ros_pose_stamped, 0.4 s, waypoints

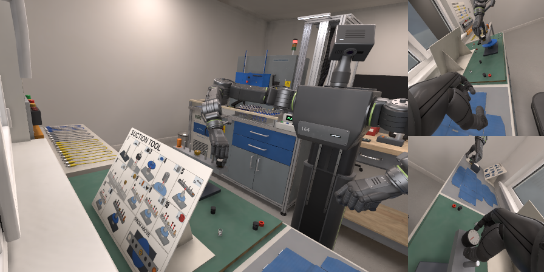R 502 -198 980, 0 0 -100, 39 92 0, 26, tips 12 13 104, 13 66 106, 5 37 62, -8 33 55, -18 33 50. L 441 210 982, -21 -15 -96, -57 82 0, 17, tips 14 -19 90, 14 -60 92, 5 -37 62, -8 -34 55, -18 -33 50. Base. Camera 1056 289 1273, -66 -70 -27, -74 67 8
right_pose: {position: {x: 0.5018, y: -0.1979, z: 0.9800}, orientation: {x: 0.200, y: 0.980, z: 0.001, w: 0.001}}
right_gripper: {position: 0.0256}
right_thumb: {thumb_x: 0.0124, thumb_y: 0.0130, thumb_z: 0.1043}
right_index: {index_x: 0.0126, index_y: 0.0656, index_z: 0.1057}
right_middle: {middle_x: 0.0055, middle_y: 0.0369, middle_z: 0.0625}
right_ring: {ring_x: -0.0082, ring_y: 0.0334, ring_z: 0.0552}
right_little: {little_x: -0.0181, little_y: 0.0330, little_z: 0.0497}
left_pose: {position: {x: 0.4408, y: 0.2104, z: 0.9819}, orientation: {x: 0.298, y: -0.945, z: 0.042, w: 0.126}}
left_gripper: {position: 0.0168}
left_thumb: {thumb_x: 0.0141, thumb_y: -0.0190, thumb_z: 0.0905}
left_index: {index_x: 0.0139, index_y: -0.0601, index_z: 0.0916}
left_middle: {middle_x: 0.0054, middle_y: -0.0366, middle_z: 0.0619}
left_ring: {ring_x: -0.0084, ring_y: -0.0338, ring_z: 0.0551}
left_little: {little_x: -0.0176, little_y: -0.0330, little_z: 0.0500}
base: {forward: 0.0000, left: 0.0000, turn_left: 0.000}

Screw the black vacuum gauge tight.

right_pose: {position: {x: 0.5012, y: -0.1970, z: 0.9800}, orientation: {x: 0.198, y: 0.980, z: 0.003, w: 0.000}}
right_gripper: {position: 0.0195}
right_thumb: {thumb_x: 0.0124, thumb_y: 0.0176, thumb_z: 0.1044}
right_index: {index_x: 0.0126, index_y: 0.0601, index_z: 0.1057}
right_ring: {ring_x: -0.0082, ring_y: 0.0334, ring_z: 0.0553}
right_little: {little_x: -0.0177, little_y: 0.0326, little_z: 0.0495}
left_pose: {position: {x: 0.4404, y: 0.2107, z: 0.9821}, orientation: {x: 0.298, y: -0.945, z: 0.042, w: 0.126}}
left_gripper: {position: 0.0173}
left_thumb: {thumb_x: 0.0133, thumb_y: -0.0185, thumb_z: 0.0905}
left_middle: {middle_x: 0.0054, middle_y: -0.0367, middle_z: 0.0615}
left_ring: {ring_x: -0.0084, ring_y: -0.0338, ring_z: 0.0550}
left_little: {little_x: -0.0178, little_y: -0.0330, little_z: 0.0497}
base: {forward: 0.0000, left: -0.0001, turn_left: 0.000}
